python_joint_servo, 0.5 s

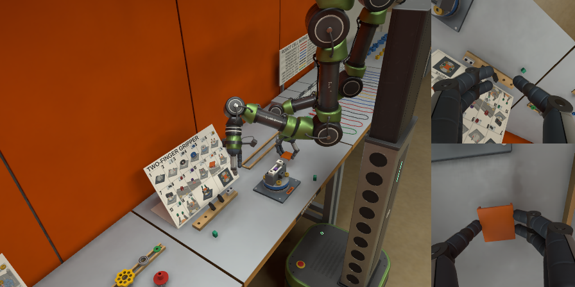R joints -35 3 72 22 -106 36, 331 0 863, 4 1 -100, 100 -2 4, 42, tips 0 -38 145, 12 21 146, -12 22 146. L joints 31 -10 123 -42 -106 -106, 304 439 1081, 0 0 -100, -50 87 0, 27, tips 0 23 146, 12 -21 147, -12 -22 146. Torso joints 844. Base. Camera -340 1220 1883, 57 -61 -56, -77 -63 -10
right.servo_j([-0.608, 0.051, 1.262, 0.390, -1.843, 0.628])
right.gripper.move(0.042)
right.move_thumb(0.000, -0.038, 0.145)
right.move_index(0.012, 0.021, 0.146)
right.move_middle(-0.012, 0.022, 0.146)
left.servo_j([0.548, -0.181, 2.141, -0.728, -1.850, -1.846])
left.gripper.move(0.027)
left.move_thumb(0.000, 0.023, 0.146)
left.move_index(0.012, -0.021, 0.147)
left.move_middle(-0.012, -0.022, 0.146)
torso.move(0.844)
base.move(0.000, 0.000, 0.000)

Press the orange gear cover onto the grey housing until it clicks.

right.servo_j([-0.851, 0.143, 1.431, 0.546, -1.918, 0.978])
right.gripper.move(0.027)
right.move_thumb(0.000, -0.028, 0.143)
right.move_index(0.012, 0.013, 0.144)
right.move_middle(-0.012, 0.016, 0.145)
left.servo_j([0.548, -0.180, 2.140, -0.728, -1.849, -1.846])
left.move_thumb(0.000, 0.022, 0.146)
left.move_index(0.012, -0.021, 0.146)
